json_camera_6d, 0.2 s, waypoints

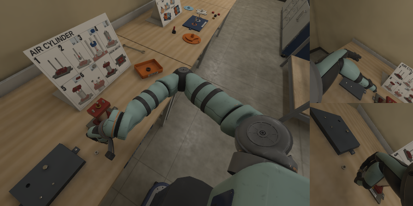R -213 148 541, -10 59 80, -96 -28 9, 3, tips 14 27 90, 15 49 91, 5 37 57. L -287 126 176, -11 -49 87, 96 -27 -3, 81, tips 13 10 103, 18 -89 104, 3 -89 105. Base. Camera 596, 10 -58 -81
{"right": {"position": [-0.213, 0.148, 0.541], "rotation": [-0.278, 0.760, -0.588, -0.956, -0.280, 0.090], "gripper": 0.003, "thumb": [0.014, 0.027, 0.090], "index": [0.015, 0.049, 0.091], "middle": [0.005, 0.037, 0.057]}, "left": {"position": [-0.287, 0.126, 0.176], "rotation": [-0.250, -0.831, -0.497, 0.962, -0.270, -0.033], "gripper": 0.081, "thumb": [0.013, 0.010, 0.103], "index": [0.018, -0.089, 0.104], "middle": [0.003, -0.089, 0.105]}, "base": [0.000, 0.000, 0.000]}

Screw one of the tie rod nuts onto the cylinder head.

{"right": {"position": [-0.208, 0.111, 0.511], "rotation": [-0.278, 0.760, -0.587, -0.956, -0.278, 0.093], "gripper": 0.000, "thumb": [0.015, 0.034, 0.087], "index": [0.016, 0.043, 0.088], "middle": [0.005, 0.037, 0.056]}, "left": {"position": [-0.287, 0.127, 0.176], "rotation": [-0.250, -0.832, -0.496, 0.962, -0.270, -0.032], "gripper": 0.081, "thumb": [0.013, 0.010, 0.103], "index": [0.018, -0.089, 0.104], "middle": [0.003, -0.089, 0.105]}, "base": [0.000, 0.000, 0.000]}
